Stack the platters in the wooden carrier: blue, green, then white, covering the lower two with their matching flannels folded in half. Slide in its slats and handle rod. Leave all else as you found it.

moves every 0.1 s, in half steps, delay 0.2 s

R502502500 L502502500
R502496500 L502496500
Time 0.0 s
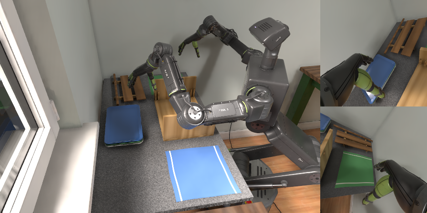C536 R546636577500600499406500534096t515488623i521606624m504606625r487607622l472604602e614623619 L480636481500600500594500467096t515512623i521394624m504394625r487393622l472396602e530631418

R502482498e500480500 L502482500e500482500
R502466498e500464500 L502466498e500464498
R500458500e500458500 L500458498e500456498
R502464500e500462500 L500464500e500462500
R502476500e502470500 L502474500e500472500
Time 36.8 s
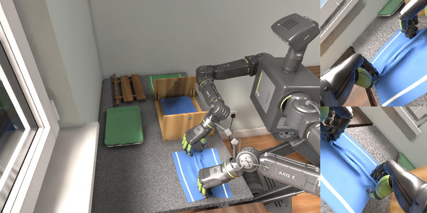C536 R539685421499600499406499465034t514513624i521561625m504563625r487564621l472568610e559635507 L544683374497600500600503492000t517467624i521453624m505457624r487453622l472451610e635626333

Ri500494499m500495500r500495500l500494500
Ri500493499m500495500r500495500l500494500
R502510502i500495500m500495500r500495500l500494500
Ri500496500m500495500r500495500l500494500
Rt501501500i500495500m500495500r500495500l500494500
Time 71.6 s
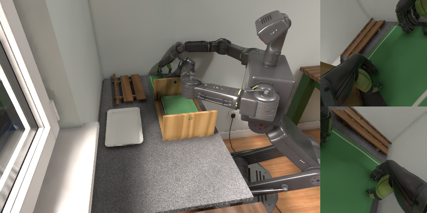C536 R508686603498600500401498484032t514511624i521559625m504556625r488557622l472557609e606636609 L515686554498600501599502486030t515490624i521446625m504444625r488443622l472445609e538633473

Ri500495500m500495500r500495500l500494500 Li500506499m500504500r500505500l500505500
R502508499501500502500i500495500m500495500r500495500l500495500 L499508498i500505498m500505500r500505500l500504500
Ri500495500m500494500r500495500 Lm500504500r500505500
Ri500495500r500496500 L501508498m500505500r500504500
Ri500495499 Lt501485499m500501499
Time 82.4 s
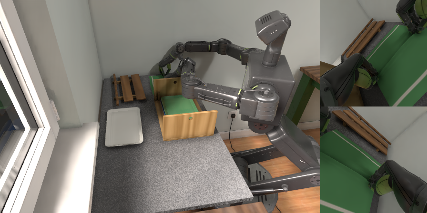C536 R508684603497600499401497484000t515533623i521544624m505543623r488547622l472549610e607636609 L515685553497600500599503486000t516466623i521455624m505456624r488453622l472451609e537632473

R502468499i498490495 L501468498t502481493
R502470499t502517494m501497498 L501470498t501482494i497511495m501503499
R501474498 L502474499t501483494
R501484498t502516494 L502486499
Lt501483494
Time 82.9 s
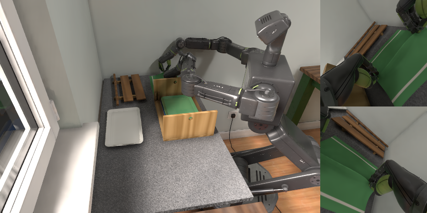C536 R508676603497600500401497485000t515535623i519546624m505544624r488547622l472549610e607633609 L515676553497600500599503486000t516465623i522454624m504457624r488453622l472451609e537628473

L501500498
Rt502516495 Lt501484494
R501496498 L501496498
R503476495 L503478495
R505452494i500489495 L504452493e498466494
R506428492 L506428492e500450494
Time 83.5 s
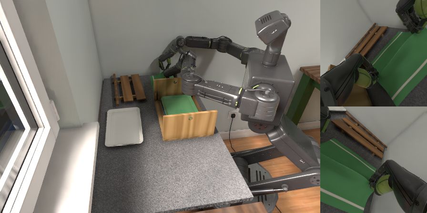C536 R508673603497600499401496485000t515535623i519546624m505544624r488547622l472549610e607632609 L515673553497600500599503486000t516465623i522454624m505456624r488453622l472451609e537627473

R505410490t502515494e493464498 L508412491e505432494
R507402489i497490495 L508404491e509426495
R508402491502500499500i497491496 L505404490e513424496
R507406489 L505408490e519420494
R505404490 L507404489e525420492
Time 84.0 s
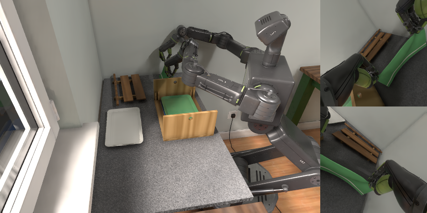C536 R509652602496600500401496485000t516535623i524544624m505545624r488547622l472549610e606623609 L516652552497600501599503486000t516465623i522454624m505456624r488453622l472451609e539609471

R507404489 L507404489e526434496
R509406487 L509408489e529438493
R508416479499498498500 L511418480e523444487
R510430465 L513430467e515450474
R516446449501496498500 L514446450501498498500e505454455
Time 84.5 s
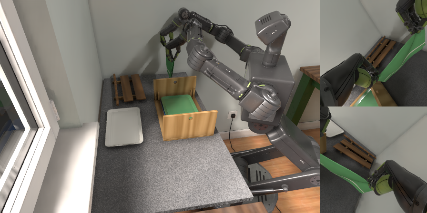C536 R511624598497600499401497484000t516534623i524544623m505544624r488547622l472549610e601612605 L518624549497600500599503486000t516466623i522454624m505456624r488453622l472451609e546590469

R519462433501494498500 L518462434501498496500e494460439
R522480414501494496500 L521478418500498494500e488460420
R525494403502492493500 L524494407500498494500e485468410
R527500396502490493500 L526500400500498494500e482482405
R529500395500492494500 L527502398500498494500e482492407
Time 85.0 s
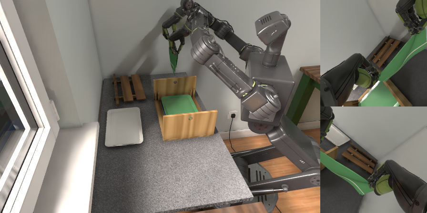C536 R516615582500600500402500480000t516534623i524544623m505544624r488547622l472549610e599607603 L523614533500600501599500487000t516466623i522454624m505456624r488453622l472451609e544579450

R529500395498492494500 L527502398500498494500e487498408
R527502396500492494500 L528502400498500492500e491502409
R527504396500492494500 L528502400498500492500e496506411
R527502396500490492500 L526502400500498494500e504506409
R527502398500490492500 L526502400500498494500e520496402
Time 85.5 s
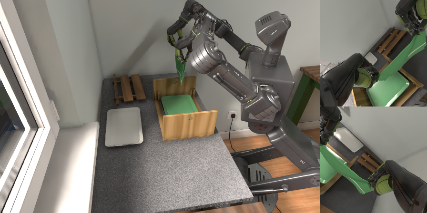C536 R523614554505600502404506472000t516535623i524544623m505544624r488547622l472549610e594603599 L531615505506600502599495488000t516466623i522454624m505456624r488453622l472451609e541578424

R527502398500492494500 L526502400500498492500e527498402
R529506401500492494500 L527506404500498492500
R528512408500492494500 L528512412500498492500
R526526427500494492500 L527526431499498490500
R527542450500496487500 L527540452498500488500
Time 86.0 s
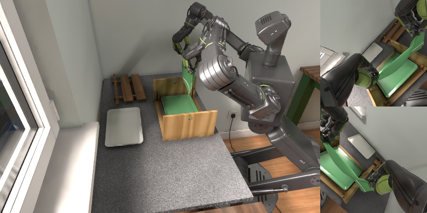C536 R532616523512599503408513463000t516535623i524544623m505544624r488547622l472549610e584597589 L539616476512599503599488491000t516465623i522454624m505456624r488453622l472451609e547581399

R526560475502498485500 L526558475500500485500
R526572490502498485500 L524572491502500485500
R527580500502498485500 L525580499501500483500
R525582505501500483500e500534515 L524582503501500483500e486528494
R516578504502500485500e500530513 L518576503502500487500
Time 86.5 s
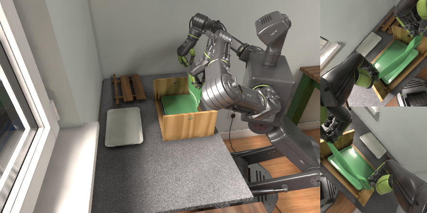C536 R540632516525597505411525461000t516535623i524544623m505544624r488547622l472549610e580603588 L547632469526597504596475491000t516465623i522454624m505456624r488453622l472451609e545590391

R506570500501500489500 L506568500503500491500
R489560499 L489560497500500494500
R474552497 L472552496499500498500e485542492
R463546495 L463546497
R458546494501500502500 L458546494
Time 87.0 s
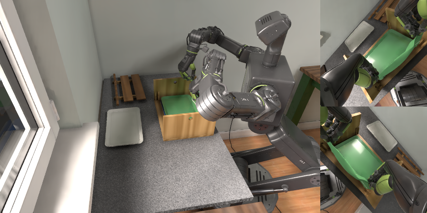C536 R540648516533594506414533462000t516535623i524544623m505544624r488547622l472549610e579612589 L548648469533594505594467490000t516465623i522454624m505456624r488453622l472451609e542599389

R458546494 L458544494501500502500
R458544494499500504500 L458544494499500504500
R458544494 L458544494
R458544494 L458544494
R458544494501500504500 L458544494501500504500
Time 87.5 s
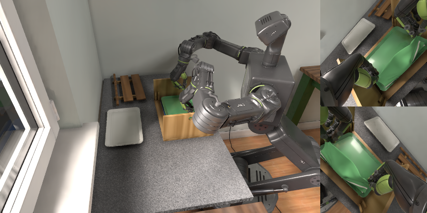C536 R529661514532595505413531461000t516535623i524544623m505544624r488547622l472549610e573618585 L536661468532595505594468490000t516465623i522454624m505456624r488453622l472451609e540608386

R461542495 L458542494
R467534495499500504500 L467536495499500504500
R474528496498500507500 L474528496498500507500
R478524496499500509500 L476522497499500509500
R480520498499500509500 L480520498500498508500
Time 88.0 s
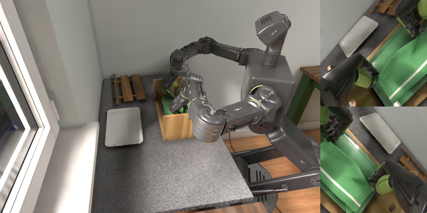C536 R517672513529596505412529461000t516535623i524544623m505544624r488547622l472549610e570624580 L525672466529596504595472490000t516465623i522454624m505456624r488453622l472451609e540614385

R489512499 L489512499
R498504499e500496500 L498504501
Re500494500
hold
hold
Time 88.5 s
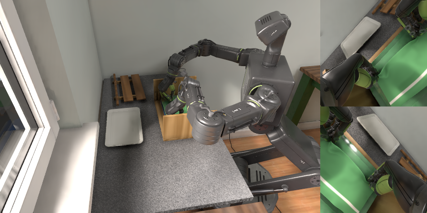C536 R514674512525597505411525461000t516535623i524544623m505544624r488547622l472549610e569625580 L522675465526597505596475491000t516465623i522454624m505456624r488453622l472451609e540615384

hold
R502502501
R503502503 L502502501
hold
hold
hold
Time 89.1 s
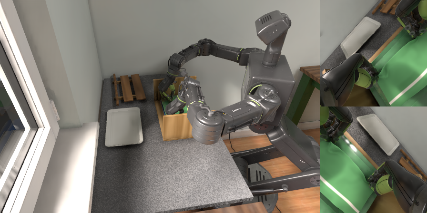C536 R514675512525597505411525461000t516535623i524544623m505544624r488547622l472549610e569625580 L522675466526597505596475491000t516465623i522454624m505456624r488453622l472451609e539615385

R500502500501500502500t501513496i496495498m499499499r500502500l500502500 L501500502499500502500t501486495i498508496m500500498r499498500l499498500
R498500501499500504500t500503499i497505501m499510501r499510501l499509501 L498500501499500504500t500496499i499495501m499490501r499489501l498491501
R496498499499500509500t500492501i499519502m499520502r499520500l499519501 L496498499499500509500t500507501i500481502m499478502r499480500l499481501
R489496497498500513500t500488502i499524502m500523503r500520500l500518500 L489496499498500513500t500512501i500477501m499474503r500480500l501479500
R480494498498500515500t500488502i500521501m500515501l501514499 L480494498498500515500t500513501i500481500m500484500l502486499
R472490496496500516500t500494501i499512500m500508500l501506499 L474490496496500516500t500507500l501493499
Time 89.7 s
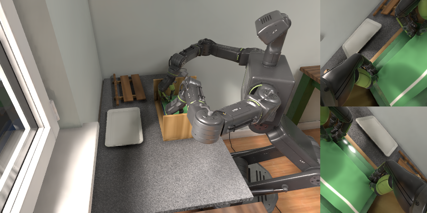C536 R512674512519598504410519461017t515529624i522559626m504563626r487565622l471565610e570626581 L520674466519598503598481491018t515470624i521438626m504436626r487435622l471434610e539615385

R469484495496500516500i499504499m500503499l501504499 L469482495496500516500t500502500i500497500
R469476495498500515500 L467474495498500515500
R474462496498500513500 L474464496500500513500e508480498
R480454496499500511500e499476496 L480458496499500511500
R487454498499500509500 L487454498499500509500
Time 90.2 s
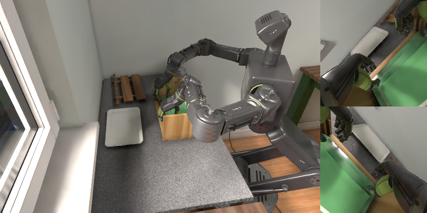C536 R503667511505600501408505461033t515523625i521571625m504570625r487571622l473573609e569625580 L510667464505600501600495491033t515477624i521429626m504430625r487430622l472427609e540613385

R493462498499500509500 L494460500499500509500
R498480501 L498478501
hold
hold
hold
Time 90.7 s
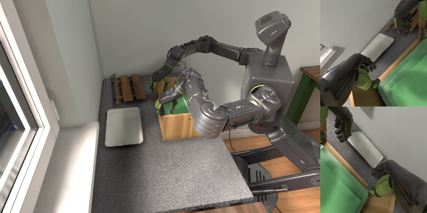C536 R501660510500600501408500461033t515523625i521571625m504570625r487571622l473573609e569621580 L509660464500600500600500491033t515477624i521429626m504430625r487430622l472427609e541609385

R496502493499502502500 L483504486500498500500t500512500i500488500m500487500r500488500l500488500
R490506486499504502500 L461506474t500519501i500482500m500483501r501484500l500482499
R480510477497506503500 L439508464499496498500t500516500m500484500l500485499
R474510468495508506500 L423510461501492498500r500491499
R469512461496510507500 L411514469501492498500
R467512454496510507500 L404514481499492498500i500499500e485502519
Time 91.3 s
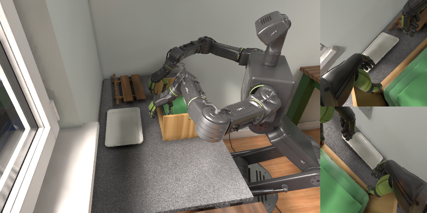C536 R497661506498600499407498464033t515523625i521571625m504570625r487571622l473573609e566622575 L498661457501600500600499494067t515494625i521412626m504413626r488414622l472409608e543612381

R465514448496510507500 L404514500499490498500t500501500e472498540
R466514443496510507500 L404512515499490498500e464502555
R467514441496510507500 L405514525499492498500e462504566
R467512439494512508500 L407512532500492500500e461504577
R466514437494512508500 L409512538500490500500e462510587
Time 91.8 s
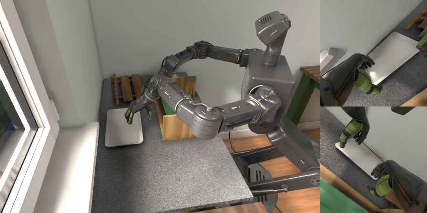C536 R486665490491599495404490474033t515523625i521571625m504570625r487571622l473573609e560624561 L469666456505600500600495503070t515496624i521411626m504411625r487410621l472409608e535613393

R466514437496510507500 L410512540502490499500e465512596
R469512440496510507500 L414514539502492499500
R471510446496510507500 L420510533500492500500
R476508457496508507500 L437508526500494500500
R484506469e497500463 L455506518500496500500
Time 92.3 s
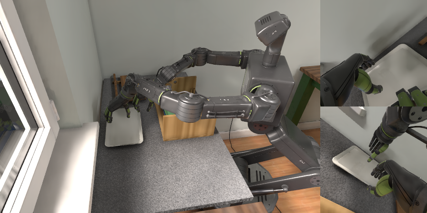C536 R477668473485599492402484485033t515523625i521571625m504570625r487571622l473573609e555627541 L444669464508600501599492512070t515496624i521411626m504411625r487410621l472409608e526617420

R493504485499502502500 L478502509
R501500496499502502500 L495500506
hold
hold
hold
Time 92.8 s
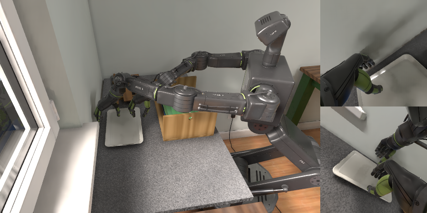C536 R474669469482598491403481488033t515523625i521571625m504570625r487571622l473573609e555627536 L438670466508600501599491513070t515496624i521411626m504411625r487410621l472409608e525620431

hold
hold
Re499480498 Le499500502
Re502462499
Re501464496
hold
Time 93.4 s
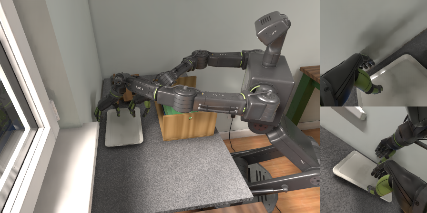C536 R474669469482598491403481488033t515523625i521571625m504570625r487571622l473573609e555623536 L438670466508600501599492513070t515496624i521411626m504411625r487410621l472409608e525620430

hold
R501502502
hold
hold
hold
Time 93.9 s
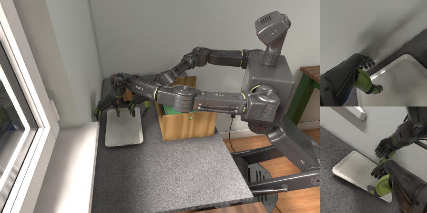C536 R474669469482598491403481488033t515523625i521571625m504570625r487571622l473573609e555621536 L438670466508600501599492513070t515496624i521411626m504411625r487410621l472409608e525620430

R504524501 L502524501
R504546501e499536502 L502546501
R502548501e499548504 L502550501500498500500e500516500
R503540503e501542502 L503538503e502516499
R503532503e500532500 L505530503
R502528501 L502528499
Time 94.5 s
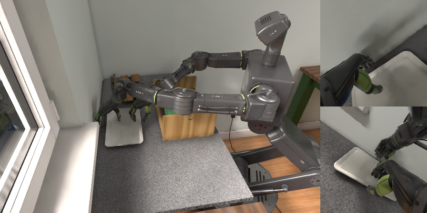C536 R475680469482598491403481488033t515523625i521571625m504570625r487571622l473573609e555629536 L438681467508600501599492514070t515496624i521411626m504411625r487410621l472409608e525624430

R502526499 L502526499
R502524499 L502524501
R502516501500498500500e502518501 L502514501
L502506501
hold
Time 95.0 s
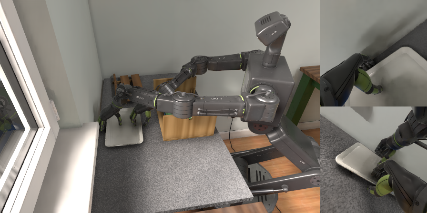C536 R475685469482598491403481487033t515523625i521571625m504571625r487571622l473573609e556634536 L438685466508600502599492514071t515496624i521411626m504411625r487410621l472409608e524627430

hold
R496502499 L509504501
R489500499 L513502502t500499501
R484500496 L517500501
R482498497 L518500503
R485494498 L515496502
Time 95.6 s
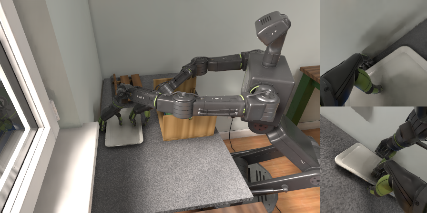C536 R472685469482598491403481487033t515523625i521571625m504570625r487571622l473573609e556635533 L440685467508600502599492514069t515495625i521411626m504411625r487410621l472409608e525626428

R487488500t500503499 L513490502t500498500i500502500m500502500l500505501
R492476500t500507499 L511478501t501489500i500508501m500506500
R496464501t500512499 L507466504t501478498i500514500m500509499r500504501
R499462502t501516498 L507464504t501474497i499518500m500511499r500505501
R499468504t501519498 L508470506t499511500i500502500m500501500r500502500l500495499
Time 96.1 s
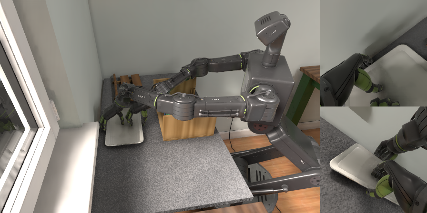C536 R470681468483598491403482487044t514511625i521571625m504570625r487571622l473573609e556633531 L442681466508600501599492514060t516484625i521409626m504410625r487408621l472414610e525624425

R497478505t501522497 L507482504t499522501l500496499
Rt501524497 Lt499526500m500499500l500497499
Rt500524496 Lt500510499l500499500
Rt500524496 Lt500501499r501505501
Rt501524495 Li500507500m500505499r501507501
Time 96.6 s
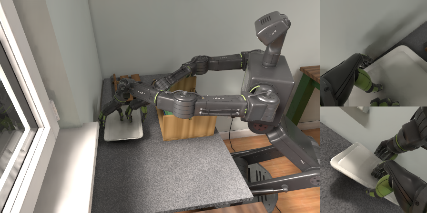C536 R470677468483598491403482487040t515516625i521571625m504570625r487571622l473573609e555631531 L442678466508600501599492514077t515498625i521406625m504407625r487406621l472409608e525622424

Rt501524495 Lt500498500i499509500m500506499r501508501
Rt501524495 Li499510500m500508499r500509500
Rt502524494 Li499511501m500508500r500510500
R499488509t501514498m500499500r500495500l500495500 L512492511i499511501m500508500r500510500
R508474520t501513498i500497500m500498500 L522478523i500512501m500508500r501511500
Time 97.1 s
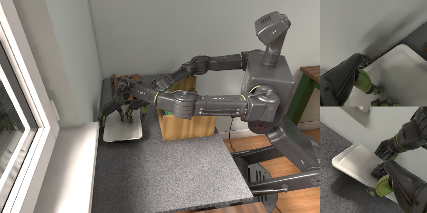C536 R470677468483598491403482487037t514519625i521571625m504570625r487571622l473573609e555631531 L441677466508600501599492514075t515496624i521406624m504407625r487406621l472409609e525622424

R516458533t501516497i500495499m500497499 L531462534i500512501m500508500
R525448541t501520496i500494499m500497499e502466556 L537450539i500512501r501509500e504464501
R529446541i500496499l500499500 L542448542500498500500
R535450540 L550454539i499511500r500507501
R544460535500498500500t501519497 L559464536i499511500
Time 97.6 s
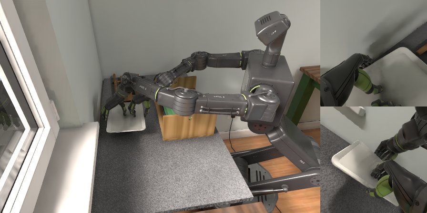C536 R475669474482598491403481487036t515516625i521566624m504567624r487566622l472568609e556625544 L446669472508600502599492514071t515496624i521409625m504412625r488411621l472409609e525615424

R563472529i500501500 L576474531
R581482526t500518497i500501500m500501500 L594486526i499511500r500505500
R591488523e521484561 L603492523m500503499
R592494520t500517497 L604496520e508480472
R594496521t500518497 L606498520i500511500m500502500r500504500e508476479
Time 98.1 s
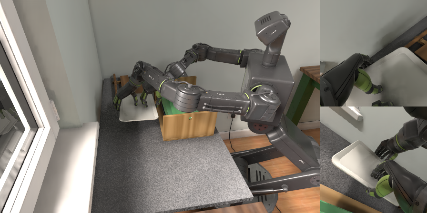C536 R495662482482598490403481486036t515515625i521566624m504567624r487566622l472568609e560622560 L466662480507600502599493515070t515496624i521410625m504413625r488412622l472409609e527610417

R594494521t501519497i500499500m500499500 L608496519m500501500r500503500
R594496520t501520497 L608498517498500499500
R596496519t501519497 L606498518r500502499
R596496519 L606498518m501500500e504482507
R594496520t500516497i500501500m500501500 L604498519r500501499e503480511
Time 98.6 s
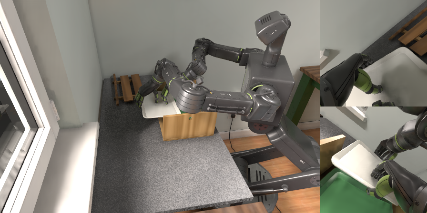C536 R520661487482598490403481486035t516516625i521566624m504567624r487566622l472568609e564620572 L490662485507600501599493515070t515496624i521411625m504412625r487412622l472409609e529606413

R591498518t500515498 L601500517r500501500e501484518
R581504517t500513498 L591506516m500499500
R553520511m500501500 L564522512r500500501
R527536506 L538536507m499499500
R507544502t500514498e498522501 L518544503i499511501
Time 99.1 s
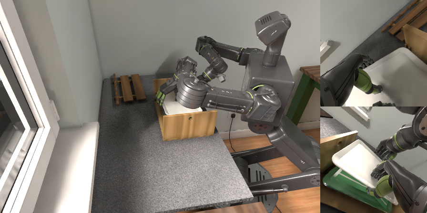C536 R545663492482598490403481486035t516517625i521566624m504568624r487566622l472568609e567621575 L516664489507600501599492515070t515496624i521411625m505411625r487412622l472409609e529604417

R501544502t500515497e499522502 L509544501r500500499
R498534501t500516497m500499500 L507538502
R498526501i500499500 L507528502
R498516501t500516497 L504518501
R502506501 L500508500i500511500
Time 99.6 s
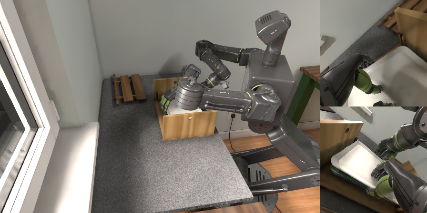C536 R546673492483598491403481486034t516518624i521567624m504568624r487566622l472568609e566627575 L517674490508600501598492516071t515496624i521410626m504410625r487409621l472409609e527609419

R509500503501500498500t500515498 L496502499m501501500
R514496504500500494500t500513498 L489498499500500500500
R518492503500502492500t500509498i500501500m500499500 L482494497r500499501
R520490502500502494500t500504499i500502501 L482490497i500504499
R513494502t499495501i500504501m500503501r500501500l500501500 L491494499i500499499m499500500
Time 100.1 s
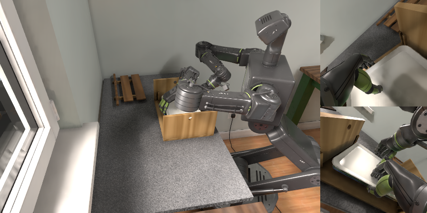C536 R549674492485598491402484486026t516526624i521566624m504568624r487566622l472568609e566627575 L515675489508600501598492515067t515496624i521418626m504411625r487411621l472409609e527610418

R506498500501498498500r500505500l500505500 Li500492500
L500502500i500491500
R502502499500500500500l500504500
Li500497500
hold
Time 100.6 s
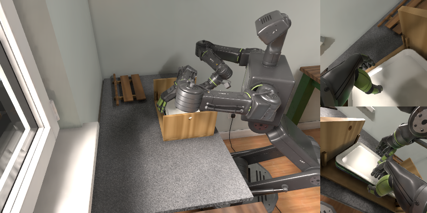C536 R551672493487599492402486486032t515523624i521570625m504571625r487570622l472572609e566626575 L513674489508600501599492515070t515496624i521413625m504411625r487410622l472409609e527609417

R502496501 L500496500
R504480501501500496500 L498480501
R505462503500500494500e504468501 L498462499
R499446509501502496500e509456510 L499450496500502500500e512468490
R487438521 L500444492501506502500
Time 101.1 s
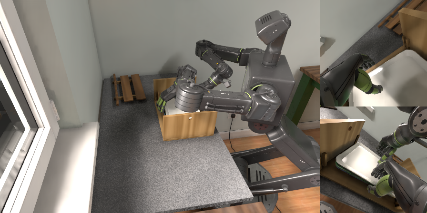C536 R551669493489599492402488486032t515523624i521570625m504571625r487571622l472573609e567622576 L512670489508600501598492515070t515496624i521411625m504411625r487410622l472409609e528607416

R471438542502506499500 L495450483501510504500
R456442561502508501500 L490460474501512504500
R450446570501510502500 L489464472501514504500
R449450572501510502500 L491464471499514504500
R448458576502510501500 L491464469499514504500
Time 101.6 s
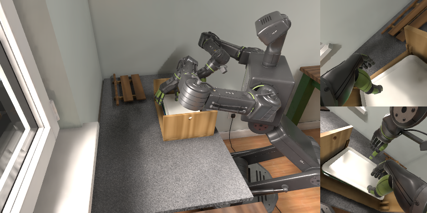C536 R542651506490599494401489492032t515523624i521570625m504571625r487571622l472573609e576614587 L509656484505600502600495506070t515496624i521411625m504411625r487410622l472409609e532602408

R447464579502508501500 L489462470501514504500
R449468580501508502500e545498537 L489462470501514504500
R448470583501510502500e540494530 L489460470499514504500
R448476583503510503500 L489460470499514504500
R446482583503510503500 L489462470501516504500
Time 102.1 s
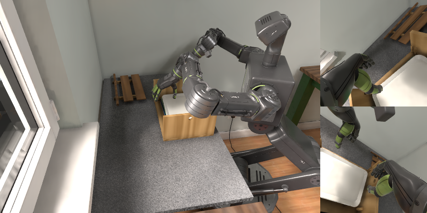C536 R529642526488599496401488499032t515523624i521570625m504571625r487571622l472573609e588613598 L506646476501600501600499494070t515496624i521411625m504411625r487410622l472409609e537600396

R446486583502510501500 L489464470501514504500
R446488585502510501500 L489462470501514504500
R447490587501510504500 L489462470501514504500
R449494587501510504500 L489462470499514504500e522496470
R449496587502510501500 L489464470499514504500
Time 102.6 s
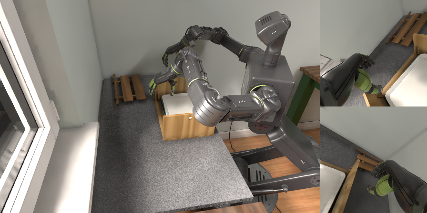C536 R513637549487599499401487508032t515523624i521570625m504571625r487571622l472573609e593615602 L503635468498600502598503480070t515496624i521411625m504411625r487410622l472409609e543601386

R447498587502510501500e500500500 L489462470501514504500
R446498585503508503500e498500499 L489462470501514504500
R449500587503508503500e490500495 L491464471501514504500
R450502584503510503500 L492464473501514504500
R455502572503508503500 L491470476501512504500
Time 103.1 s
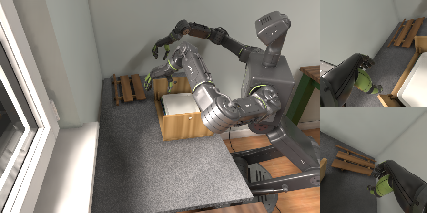C536 R497636576486599502402486517032t515523624i521570625m504571625r487571622l472573609e593616601 L499623459494600503594507465070t515496624i521411625m504411625r487410622l472409609e548601380

R466500554501506502500 L492476480499508502500
R479500536501504502500 L496484487501506502500
R493500517 L500494494
L501500498500500500500
hold
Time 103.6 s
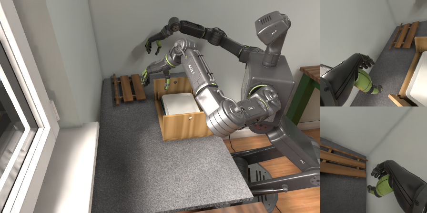C536 R489637589485599504404485522032t515523624i521570625m504571625r487571622l472573609e589616599 L497618454492600504590509458070t515496624i521411625m504411625r487410622l472409609e550602377

hold
B499499502
B496494511
B491486525
R504500501 B486478540
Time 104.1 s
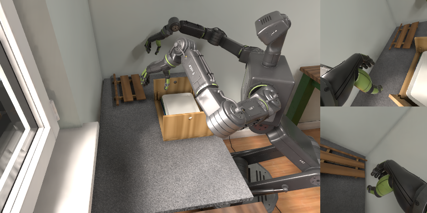C536 R488636589485599504403485521032t515523624i521570625m504571625r487571622l472573609e589616600 L497618454492600504591509459070t515496624i521411625m504411625r487410622l472409609e552602377

B482471552
B480466562
B478463567
B477461569
B478463567
